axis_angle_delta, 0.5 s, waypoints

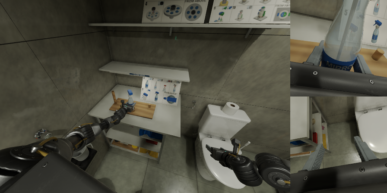R 534 -238 1001, 69 12 -71, 18 -98 0, 68. L 741 449 948, 98 2 -18, 2 -100 0, 56. Base. Head 24 38. Camera 129 35 1597, 72 32 -62, 40 -92 0

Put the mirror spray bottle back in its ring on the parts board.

right position: 0.0 0.0 0.0
left position: -0.1 -0.1 -0.9; rotation: 0.13 0.51 -0.85 0.5; gripper: 4.8
base: 0.0 0.0 0.0
head: -0.9 -0.4
